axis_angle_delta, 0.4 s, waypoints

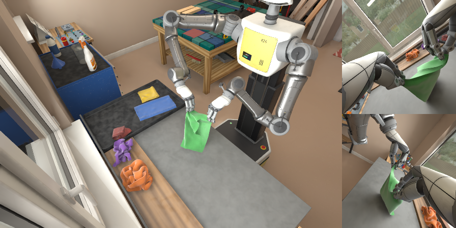R 583 -49 217, 6 31 -95, 19 93 31, 0, tips 17 43 136, 26 55 136, 6 55 137, -11 51 131. L 562 94 232, 34 3 -94, -94 -6 -34, 0, tips 17 -41 135, 26 -54 136, 7 -54 136, -11 -51 132. Base. Camera 1138 607 1061, -37 -59 -72, -81 59 -7

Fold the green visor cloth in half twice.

right position: 3.4 0.4 3.5; rotation: 0.46 -0.11 -0.88 5.6; gripper: 0.1; thumb: 0.3 2.1 -0.8; index: -0.3 -1.1 -0.4; middle: 0.1 -0.9 -0.4; ring: 0.0 0.1 0.0
left position: 3.9 0.1 5.4; rotation: -0.05 0.96 -0.27 8.0; thumb: 0.3 -2.5 -1.0; index: -0.5 1.3 -0.6; middle: -0.1 0.6 -0.3
base: 0.0 0.0 0.0
